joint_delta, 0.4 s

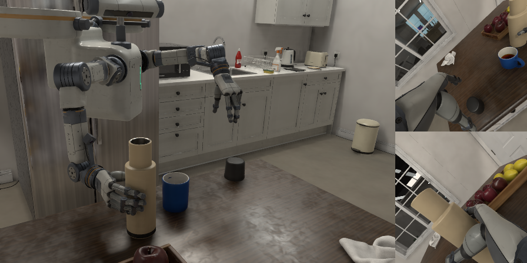R joints -30 101 -52 91 123 80 89, 334 -573 129, 98 17 -5, 17 -98 5, 96, tips 15 -12 122, 21 106 124, 4 106 125, -13 107 122, -28 103 103. L joints 99 -6 -86 62 -95 62 -160, 486 -188 231, 0 0 -100, -62 79 0, 96, tips 15 13 123, 24 -106 124, 7 -107 125, -10 -40 66, -22 -39 60. Torso joints 649. Camera 585 -1290 539, -16 93 -32, 98 18 4

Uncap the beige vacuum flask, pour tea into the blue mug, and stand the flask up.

R488515448507504552538500t500500500i500500500m500500500r500499500l500502499 Lt500500500i500500500m500499500r500500500l500500500
